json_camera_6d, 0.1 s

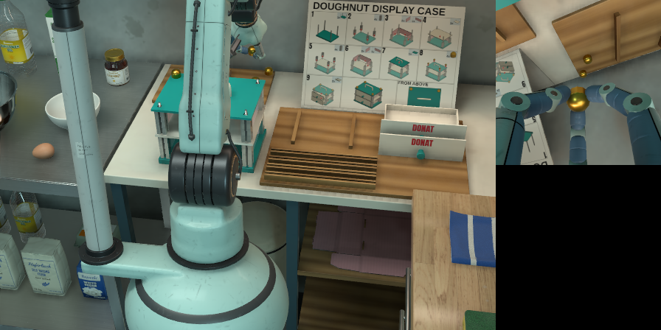R 12 -307 1832, 12 35 93, -53 -77 36, 19, tips 0 -18 145, 15 8 145, -15 8 145. Base. Camera 1088, -3 -79 -61
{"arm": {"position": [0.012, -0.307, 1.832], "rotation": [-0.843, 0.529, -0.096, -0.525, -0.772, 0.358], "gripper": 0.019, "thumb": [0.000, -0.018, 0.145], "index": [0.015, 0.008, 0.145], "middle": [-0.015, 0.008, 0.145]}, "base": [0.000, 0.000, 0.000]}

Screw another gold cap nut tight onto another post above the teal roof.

{"arm": {"position": [0.013, -0.304, 1.822], "rotation": [-0.751, 0.633, -0.189, -0.654, -0.671, 0.349], "gripper": 0.005, "thumb": [0.000, -0.009, 0.141], "index": [0.001, 0.001, 0.138], "middle": [-0.002, 0.001, 0.138]}, "base": [0.000, 0.000, 0.000]}
